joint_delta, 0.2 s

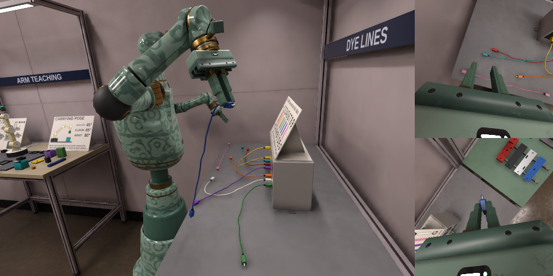R joints 101 103 -60 109 131 -147 114, 276 -630 466, 24 -43 -87, -87 -49 0, 13. L joints 7 57 -5 125 74 -84 42, 454 338 207, 60 -16 -78, -27 -96 -1, 30. Torso joints 435. Base. Camera 179 -1146 528, 9 96 -28, 99 -11 -8

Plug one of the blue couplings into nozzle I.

R502499495495494504493487 L506498495500499496504500 B493514483
